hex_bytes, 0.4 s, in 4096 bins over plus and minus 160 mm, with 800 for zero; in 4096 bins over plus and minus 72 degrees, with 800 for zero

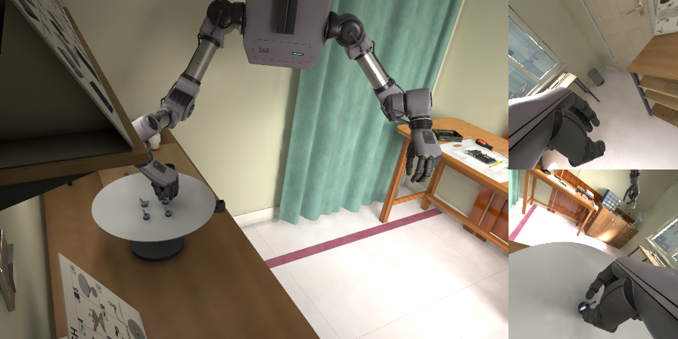R -214 698 988, 0 100 1, 100 0 -7, 5, tips 15 32 124, 22 60 125, 5 44 74, -11 40 66, -27 38 60. L 529 549 988, 0 100 0, -15 0 99, 23, tips 15 -28 124, 22 -66 125, 5 -65 125, -11 -40 66, -27 -38 60. Base. Camera 857, 4 50 86, 100 -9 0

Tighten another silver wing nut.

7F87DF8017FB7FEC04FF780B85B7E77FE7A47EA8008017CA8028017C38038037D3800800800800800800C29800800800800800800800800800800800800800800800800800800
